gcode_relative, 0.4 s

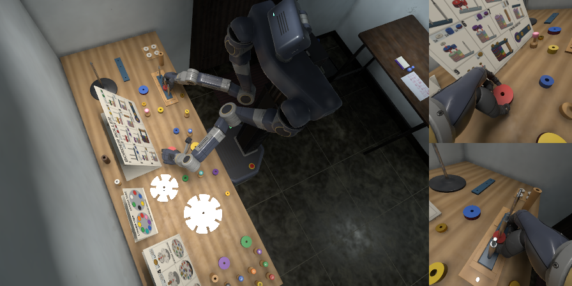R 382 -376 34, 42 5 -91, 12 -99 0, 17, tips 15 24 124, 15 68 125, 7 44 67, -10 41 60, -22 40 54. L 508 0 30, -23 -35 -91, -84 54 0, 32, tips 15 -14 124, 15 -78 125, 6 -45 63, -10 -43 56, -22 -42 51. Base. Camera 656 430 1393, -26 -26 -93, -89 44 13

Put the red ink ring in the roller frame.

T1 G91 G1 X0.1 Y-0.2 Z-0.4 A0.0 B0.0 C0.0 S19.2
T1 M100 (thumb) -0.1 -7.5 1.2
T1 M100 (index) -0.3 6.2 0.9
T2 G91 G1 X0.0 Y0.0 Z0.0 A0.0 B0.0 C0.0 S17.3
